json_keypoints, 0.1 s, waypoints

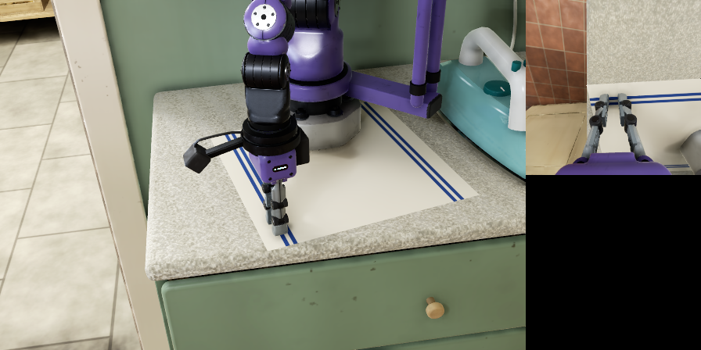R 239 106 845, 0 0 -100, -56 -83 0, 14. Camera 733 515 1356, -62 -54 -57, -62 78 -6
{"arm": {"points": [239.2, 106.3, 965.5, 248.6, 120.4, 845.5, 229.4, 92.2, 845.5]}}

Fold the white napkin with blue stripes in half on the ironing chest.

{"arm": {"points": [243.6, 101.9, 963.4, 254.1, 116.5, 843.5, 234.6, 88.4, 843.3]}}
